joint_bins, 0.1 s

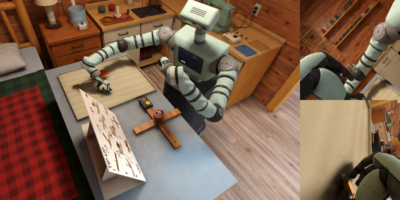R joints 66 56 -39 62 148 -105 -89, 605 -270 8, 38 27 -89, -59 81 0, 14, tips 14 21 90, 14 59 91, 5 36 62. L joints 79 37 -22 99 153 -93 -7, 409 -4 274, -24 -51 -83, 35 75 -56, 16, tips 13 -19 104, 13 -60 105, 5 -36 63. Torso joints 178. Base. Camera 1070 494 913, -52 -43 -74, -69 72 7

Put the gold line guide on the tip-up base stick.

128 127 128 127 128 128 128 46 128 128 128 128 128 128 128 128 128 128 128 128 128 128 128 128 51 128 128 128 128 128 128 128 128 128 128 128 128 128
